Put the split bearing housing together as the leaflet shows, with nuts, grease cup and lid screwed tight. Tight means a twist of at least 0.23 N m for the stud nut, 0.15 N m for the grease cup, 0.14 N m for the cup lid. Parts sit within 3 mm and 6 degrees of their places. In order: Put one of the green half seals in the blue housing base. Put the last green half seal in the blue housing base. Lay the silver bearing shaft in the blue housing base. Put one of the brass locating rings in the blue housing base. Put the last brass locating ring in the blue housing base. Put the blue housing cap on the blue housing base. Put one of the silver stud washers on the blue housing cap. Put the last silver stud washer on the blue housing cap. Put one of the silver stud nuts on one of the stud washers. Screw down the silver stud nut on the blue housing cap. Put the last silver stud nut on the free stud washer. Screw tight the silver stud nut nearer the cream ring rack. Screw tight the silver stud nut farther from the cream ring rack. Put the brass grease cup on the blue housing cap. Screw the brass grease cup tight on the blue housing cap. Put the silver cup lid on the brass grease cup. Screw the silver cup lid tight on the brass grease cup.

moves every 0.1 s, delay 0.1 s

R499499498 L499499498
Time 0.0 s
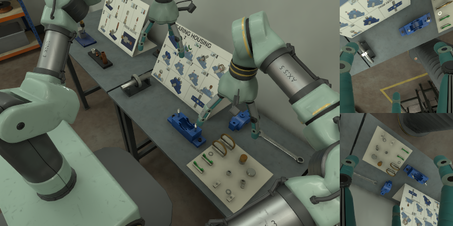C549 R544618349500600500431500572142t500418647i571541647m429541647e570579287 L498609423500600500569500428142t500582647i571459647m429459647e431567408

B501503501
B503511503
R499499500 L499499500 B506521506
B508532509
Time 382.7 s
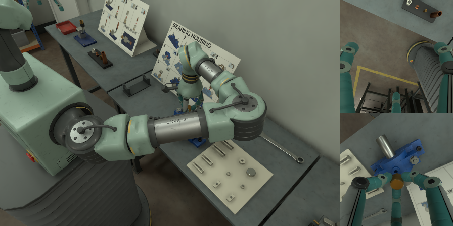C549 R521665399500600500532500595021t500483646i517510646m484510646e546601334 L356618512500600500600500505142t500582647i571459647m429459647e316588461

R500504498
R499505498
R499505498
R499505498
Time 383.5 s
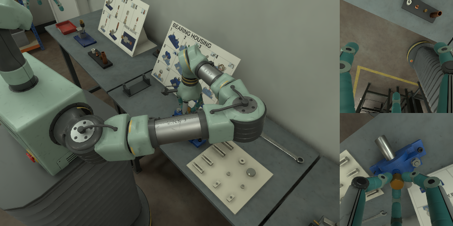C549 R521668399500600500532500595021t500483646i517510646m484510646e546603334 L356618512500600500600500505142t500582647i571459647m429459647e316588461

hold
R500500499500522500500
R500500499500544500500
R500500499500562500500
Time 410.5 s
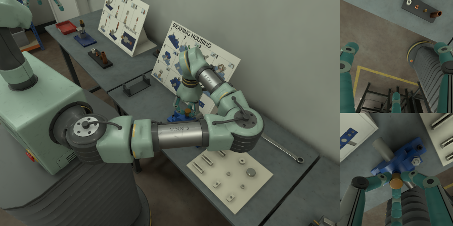C549 R521669399500600500440500420022t500481647i517509646m484510646e547615334 L356618512500600500600500505142t500582647i571459647m429459647e316588461

R499500499500576500500
R499500499500576500500
R499500499500576500500
R499500500500575500500
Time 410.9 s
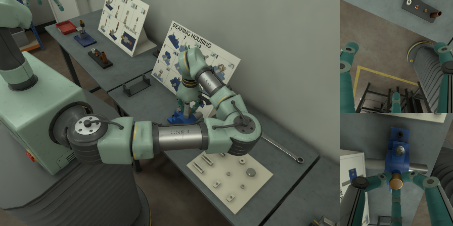C549 R521669399500600500400500490022t500481647i516509646m483509646e547620334 L356618512500600500600500505142t500582647i571459647m429459647e316588461

R500500500500575500500
R500499499500575500500
R500499499500576500500
R499499499500576500500t500507497i493498497m507495497
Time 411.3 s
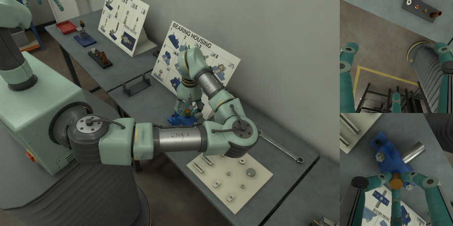C549 R521669399501600500425501567022t500481647i516509646m483509646e547625336 L356618512500600500600500505142t500582647i571459647m429459647e316588461

R499499499501576500500
R499499499501563500500
R499499498501541500500
hold
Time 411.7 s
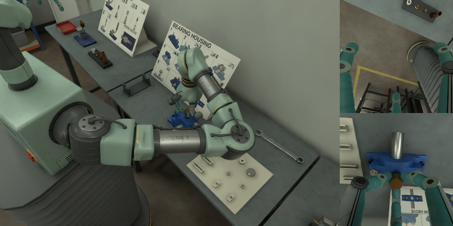C549 R521669399501600500488500599021t500481646i515509646m483509647e546630337 L356618512500600500600500505142t500582647i571459647m429459647e316588461

hold
Ri494496497m508495496
hold
Rt500505498i495497498m506496497
Rt500502499i498499499m502499499
Rt500499500i501501500m499500500
R500499499500499500500t500498500i502501500m498501500
R500499499500497500500t500496500i503502500m497501500
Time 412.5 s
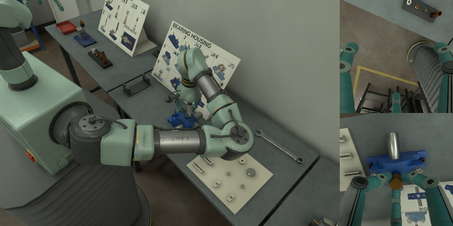C549 R521669399501600500493500600024t500481647i516510646m481510647e546631337 L356618512500600500600500505142t500582647i571459647m429459647e316588461

R500499499500493500500t500496500i504502500m497502500
R500498499500485500500t500495500i504502500m497502500
R501498499500469500500i503502500
R501499499500452500500i502501501
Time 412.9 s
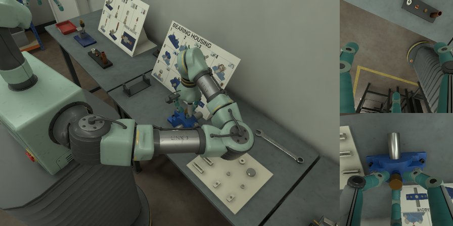C549 R520669399501600500484500599033t500475647i520512646m478512647e546629337 L356618512500600500600500505142t500582647i571459647m429459647e316588461

R501499499500440500500
R500499499500434500500i501500500
R500499499500432500500
R500499498500431500500
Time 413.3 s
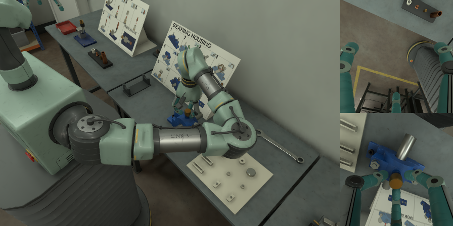C549 R521669399501600500435500576035t500474646i522513647m477513647e547626336 L356618512500600500600500505142t500582647i571459647m429459647e316588461

R500499498500431500500
R500499498500431501500
R500498498500431501500
R500498498500431500500
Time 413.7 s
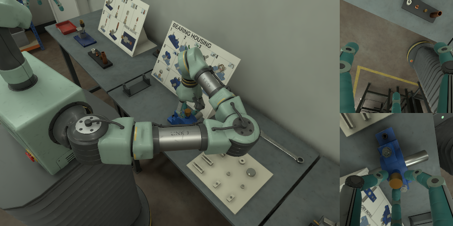C549 R521669399500600500400500501035t500474646i522513646m477513647e547619334 L356618512500600500600500505142t500582647i571459647m429459647e316588461

R500498498500431500500
R500499498500431500500
R500499498500431500500
R500499498501431500500
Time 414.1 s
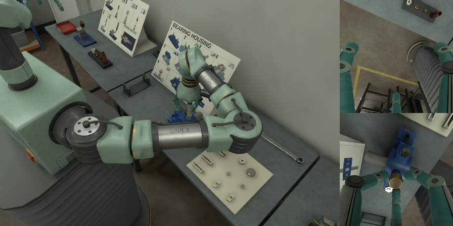C549 R521669399500600500427500432035t500474646i522513646m477513647e547615334 L356618512500600500600500505142t500582647i571459647m429459647e316588461

R500499499501431500500
R500499499500430500500
R501499499500431500500
R500499498500434500500
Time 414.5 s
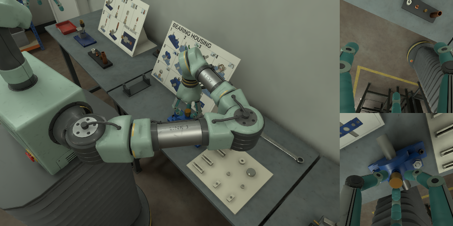C549 R521669399500600500494500400035t500474646i522513646m477513647e547610334 L356618512500600500600500505142t500582647i571459647m429459647e316588461

R500499498500452500500
R500499498500472500500
hold
hold
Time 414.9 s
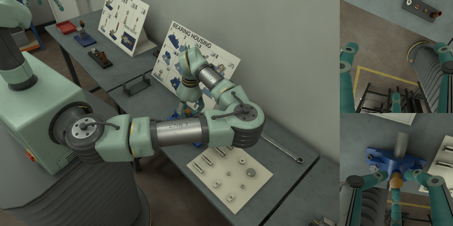C549 R521669399500600500543500410035t500474646i522513646m477513647e547608333 L356618512500600500600500505142t500582647i571459647m429459647e316588461

hold
hold
Rt500508500i493496500m508496500
Rt500502499i498499499m504498498
Rt500508497i490494496m511494495
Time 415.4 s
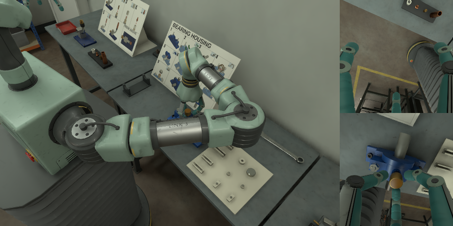C549 R521669399500600500545500411029t500478647i519511646m480511647e547608333 L356618512500600500600500505142t500582647i571459647m429459647e316588461

Rt500504500i496498500m504498500
Rt500500501i503501501m499501501
Rt500503499i495497498m505497498
Rt500510494i485491491m514492491
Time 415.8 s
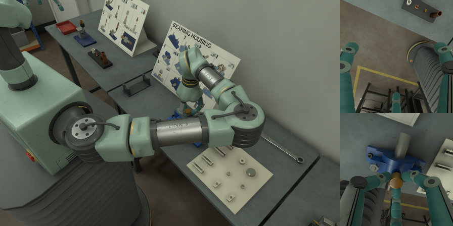C549 R521669399500600500545500411024t500479647i518510646m484510646e547608333 L356618512500600500600500505142t500582647i571459647m429459647e316588461

Rt500513493i482490490m516490490
R500499499500512500500t500509495i487493493m512493493
R500498498500534500500t500509496i488493494m511493494
R500498499500555500500
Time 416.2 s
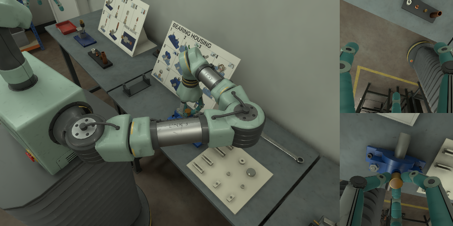C549 R521669399500600500540500408021t500481645i516509645m485509644e547609334 L356618512500600500600500505142t500582647i571459647m429459647e316588461

R500499499501567500500i488494494
R500499499501572500500
R500498499501573500500t500511495i486493493m514492492
R500498499500566500500t500513494i484491491m516490491
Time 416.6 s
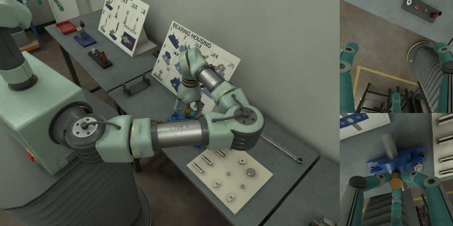C549 R521669399500600500470500404021t500480645i516509645m485508645e547613333 L356618512500600500600500505142t500582647i571459647m429459647e316588461

R500498499500551500500t500515493i482490490m518489489
R500498499500537500500
R500498499500528500500
R500498499500525500500
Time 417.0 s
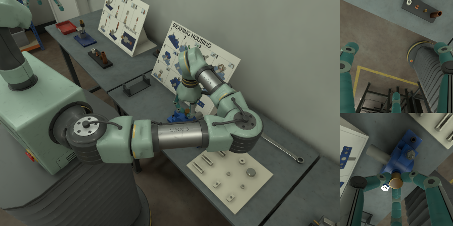C549 R521669399500600500426500432020t500481645i516509645m485509645e547616334 L356618512500600500600500505142t500582647i571459647m429459647e316588461

R500498499500524500500
R500498499500524500500
R500498499500523500500
R500498498500523500500
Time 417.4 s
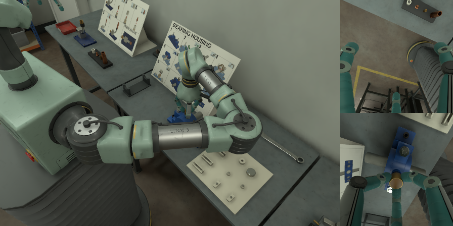C549 R521669399500600500409500458020t500481645i516508645m486509644e547617334 L356618512500600500600500505142t500582647i571459647m429459647e316588461

R500498498500523500500i481492490m516487489
R501497497500524500500
R501497497500524500500
R500497497500521500500
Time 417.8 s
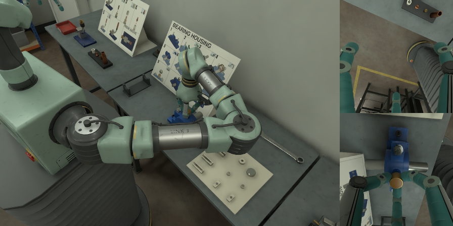C549 R521669399500600500402500482020t500481645i517507645m487510644e547619334 L356619512500600500600500505142t500582647i571459647m429459647e316588461

R500498497500517500500i479494490m515485489
R500498497500512500500
R500498497501510500500i479496490m514484489
R500499498500499500500
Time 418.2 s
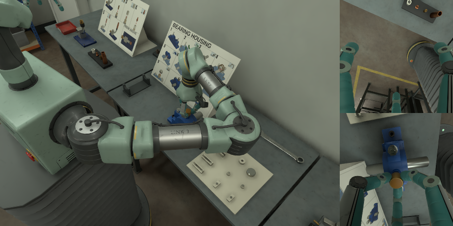C549 R521669399500600500400500500020t500481645i518507645m487511644e547620335 L356618512500600500600500505142t500582647i571459647m429459647e316588461

R500499498500497500500m514483489
Ri478497489m514482488
hold
hold
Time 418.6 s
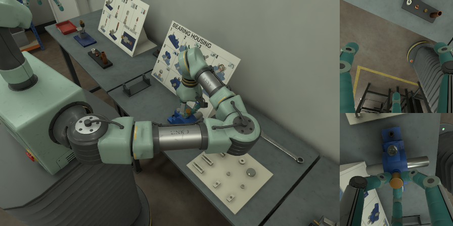C549 R521669399500600500400500498020t500481645i517507645m487510644e547620335 L356618512500600500600500505142t500582647i571459647m429459647e316588461

Rt500512494i482496491m513485490
Rt500505498i492499497m505493497
Rt500499500i501500500m499500500
Rt500498500i501501500m498501500
Rt500497500i502502500m498501500
Ri502502500m498501500
hold
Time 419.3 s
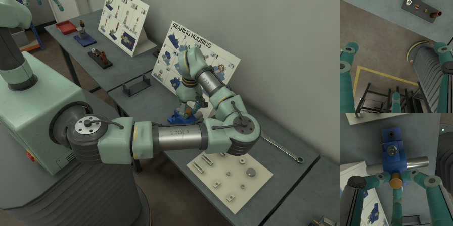C549 R521669399500600500400500498026t500478645i519508645m484512645e547620335 L356618512500600500600500505142t500582647i571459647m429459647e316588461

hold
Rt500499500i502502500m497501500
Rt500498501i502503501m496501501
Rt500497501m496501501
Ri501502501m497500501
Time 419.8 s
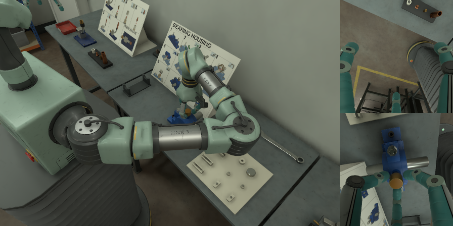C549 R521669399500600500400500498034t500475646i522512646m479513646e547620335 L356618512500600500600500505142t500582647i571459647m429459647e316588461

Rm498500501
hold
hold
Rm499500500
hold
hold
Rt500499500
R501499498
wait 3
